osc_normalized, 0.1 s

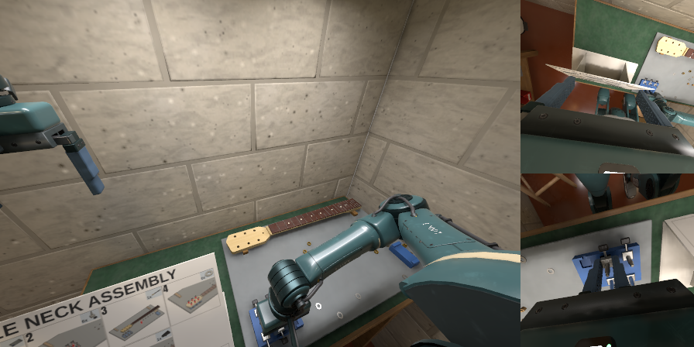R 247 -141 57, 0 1 -100, 1 100 1, 19. L 414 184 448, 0 0 -100, 0 -100 0, 110. Base. Head -22 32. Camera 112 -33 608, 79 -32 -53, -37 -93 0

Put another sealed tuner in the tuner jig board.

[0.001, -0.004, -0.009, 0.033, 0.035, -0.006, 0.84, 0.000, 0.000, 0.000, 0.000, 0.000, 0.000, -1.00, 0.000, 0.000, 0.000, 0.000, 0.000]
